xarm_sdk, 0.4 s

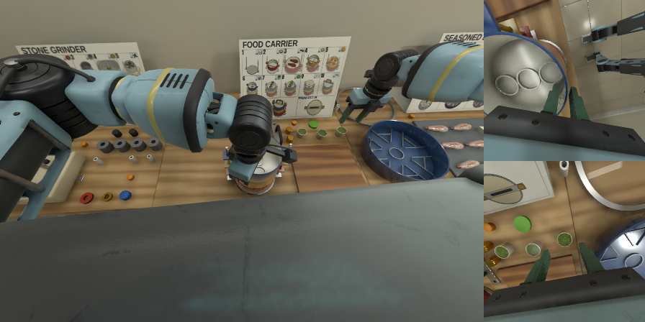R 556 -474 93, 0 0 -100, -4 -100 0, 55. L 335 -41 144, 0 0 -100, -86 52 0, 20. Base. Head -6 60. Camera 148 -7 556, 49 -5 -87, -10 -99 0
right.set_servo_cartesian([555.6, -473.8, 92.5, -179.9, -0.3, -2.1])
right.set_gripper_position(428)
left.set_servo_cartesian([335.0, -41.2, 144.2, 180.0, 0.1, -121.2])
left.set_gripper_position(153)
base.move(0.0, 0.0, 0.0)
head.move(-5.8, 60.2)

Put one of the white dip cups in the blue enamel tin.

right.set_servo_cartesian([555.6, -473.8, 92.3, -179.9, -0.2, -2.1])
left.set_servo_cartesian([335.3, -40.4, 147.0, 180.0, 0.1, -121.2])
left.set_gripper_position(212)
base.move(0.0, 0.2, 0.0)
head.move(-5.7, 60.2)
